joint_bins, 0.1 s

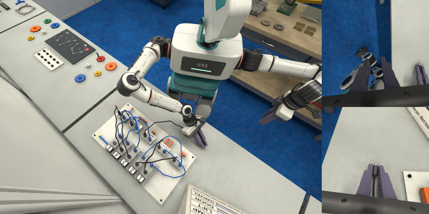R joints 100 15 -122 115 -145 36 79, 432 101 870, 38 57 -73, 83 -56 0, 14. L joints 126 81 -99 123 -65 108 -68, 307 339 1056, -4 -8 -100, 91 -42 0, 27. Torso joints 348. Base. Camera 738 -84 1767, -48 -10 -87, -21 98 0

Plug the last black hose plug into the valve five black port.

131 128 132 129 133 131 132 1 127 129 127 129 127 127 127 55 130 128 128 128
